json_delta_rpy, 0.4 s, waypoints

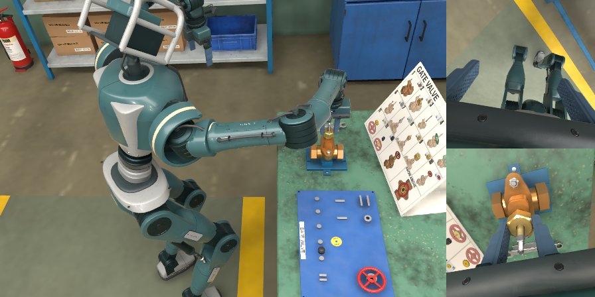R 520 -290 139, 0 0 -100, -80 59 0, 32. L 314 161 287, 0 0 -100, 0 -100 0, 110. Base. Camera -250 -1054 1196, 31 62 -72, 84 -53 -9

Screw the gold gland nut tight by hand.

{"right": {"position": {"x": -0.1, "y": 0.0, "z": 0.0}, "rotation": {"roll": 0.0, "pitch": 0.0, "yaw": 1.0}, "grip": 0.39}, "left": {"position": {"x": 0.0, "y": 0.0, "z": -0.1}}, "base": {"forward": -0.2, "left": -0.1, "turn_left": 0.0}}
